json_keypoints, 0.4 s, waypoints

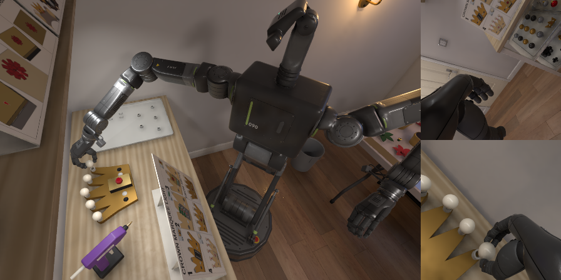R 435 -635 75, 0 1 -100, 92 -38 0, 27, tips 14 23 124, 24 65 126, 6 65 125, -10 43 56, -22 42 51. L 113 434 162, 36 27 -89, -77 63 -11, 60, tips 15 -9 124, 21 -84 125, 4 -84 125, -12 -85 122, -27 -84 111. Base. Camera 632 90 896, -58 -31 -75, -53 85 5
{"right": {"points": [434.5, -635.3, 194.8, 412.9, -625.7, 74.8, 456.3, -643.5, 74.7], "thumb": [14.4, 22.9, 124.4], "index": [23.8, 65.0, 125.8], "middle": [6.2, 64.6, 125.2], "ring": [-10.4, 42.9, 55.7], "little": [-21.9, 41.8, 50.8]}, "left": {"points": [70.8, 400.8, 269.6, 82.7, 458.8, 157.7, 144.2, 408.4, 166.8], "thumb": [15.3, -9.3, 124.4], "index": [21.0, -84.5, 125.4], "middle": [4.1, -84.2, 125.1], "ring": [-12.4, -85.1, 121.6], "little": [-26.6, -83.6, 110.7]}, "base": [0.0, 0.0, 0.000]}

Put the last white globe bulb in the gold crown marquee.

{"right": {"points": [434.0, -635.7, 184.8, 419.4, -629.0, 64.8, 448.9, -641.2, 64.8], "thumb": [16.3, 41.1, 120.3], "index": [21.9, 53.3, 122.5], "middle": [5.6, 58.0, 123.0], "ring": [-10.6, 43.2, 55.3], "little": [-21.5, 41.8, 50.8]}, "left": {"points": [70.6, 401.0, 269.7, 82.3, 458.8, 157.7, 143.9, 408.4, 166.8], "thumb": [15.4, -9.0, 124.4], "index": [21.0, -84.1, 125.6], "middle": [4.1, -84.0, 124.8], "ring": [-12.4, -85.8, 121.6], "little": [-27.5, -86.8, 109.2]}, "base": [0.1, 0.1, 0.000]}
